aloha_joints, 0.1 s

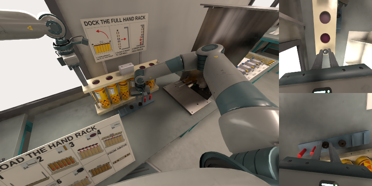R joints 93 28 -113 106 -94 68 -99, 557 -110 34, -1 0 -100, 3 100 0, 29. L joints 120 38 -112 104 -68 82 -4, 582 203 287, 0 0 -100, -90 -43 0, 23. Torso joints 700. Base. Camera 134 -16 625, 66 -14 -73, -21 -98 0
[2.089, 0.663, -1.952, 1.821, -1.190, 1.433, -0.068, 0.18, 1.618, 0.480, -1.974, 1.856, -1.636, 1.194, -1.728, 0.22, 0.700, 0.000, 0.000, 0.000]

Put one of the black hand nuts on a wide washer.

[2.077, 0.665, -1.956, 1.830, -1.203, 1.420, -0.061, 0.09, 1.619, 0.481, -1.974, 1.857, -1.635, 1.194, -1.728, 0.12, 0.700, 0.000, 0.000, 0.000]
